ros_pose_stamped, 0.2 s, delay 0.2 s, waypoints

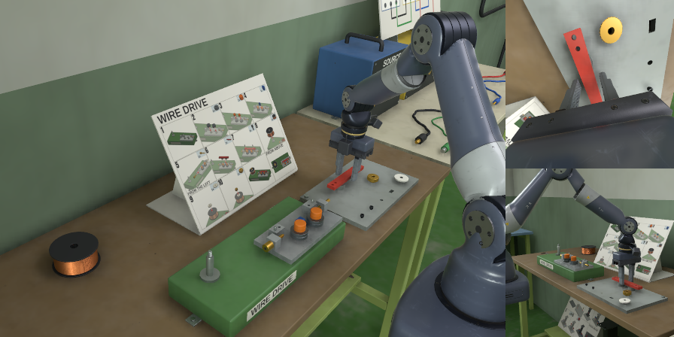R 509 -258 44, 0 0 -100, -100 -2 0, 38. Base. Camera -40 824 719, 55 -67 -49, -76 -65 4
pose: {position: {x: 0.5087, y: -0.2580, z: 0.0440}, orientation: {x: 0.713, y: -0.701, z: -0.002, w: 0.001}}
gripper: {position: 0.0383}
base: {forward: 0.0000, left: 0.0000, turn_left: 0.000}

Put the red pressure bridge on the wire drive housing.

pose: {position: {x: 0.5092, y: -0.2581, z: 0.0428}, orientation: {x: 0.713, y: -0.701, z: 0.000, w: 0.000}}
gripper: {position: 0.0003}
base: {forward: 0.0004, left: 0.0001, turn_left: 0.000}
